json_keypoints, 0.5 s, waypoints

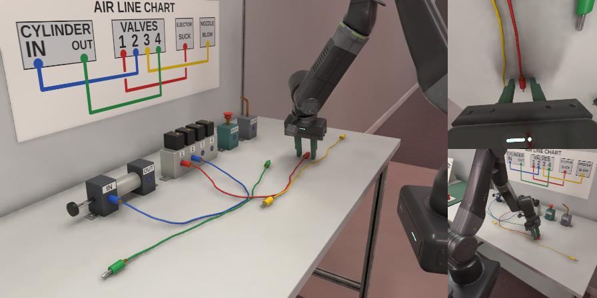R 405 -274 16, -10 -32 -94, 96 -29 0, 32. Camera 424 852 419, 19 -92 -33, -98 -20 0
{"arm": {"points": [417.0, -235.1, 128.8, 380.4, -266.5, 15.8, 430.5, -281.4, 15.9]}}

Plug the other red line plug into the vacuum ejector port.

{"arm": {"points": [417.5, -235.0, 128.4, 396.3, -270.8, 15.4, 415.6, -276.7, 15.5]}}
